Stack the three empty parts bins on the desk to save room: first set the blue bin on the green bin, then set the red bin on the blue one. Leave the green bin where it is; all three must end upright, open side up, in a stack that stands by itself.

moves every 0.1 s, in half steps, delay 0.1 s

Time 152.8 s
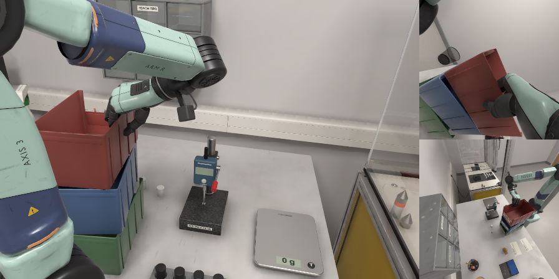C528 R455576402470588536405478476000t517543623i522556624m505553624r488550621l473551608e441507322

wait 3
R500500500500500500500t499524489i498488495m500493497r501495498l500499500
R500498500t500504498i500498499m500499499r500499500l500499500
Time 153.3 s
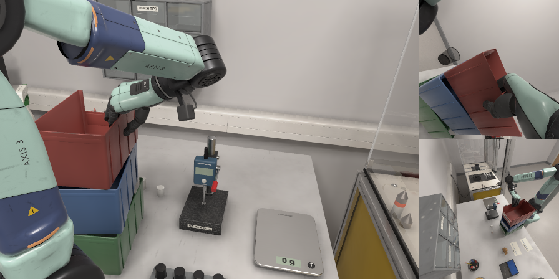C528 R455576402470588536405478476000t517543623i522556624m505553624r488550621l473551608e441507322

R500496500t500498500i500502500m500502500r500502500l500502500
R500490500t500497500i501504500m500504500r500504500l499504500
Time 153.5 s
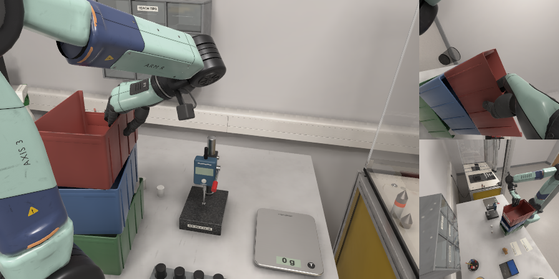C528 R455576402471589536405479476000t517541624i522557625m505554625r488551621l473551609e441507321

R501472498t499491500i500508500m500508500r500506499l499509500
R501448498t498477499i500521500m500515500r500522500l500520501
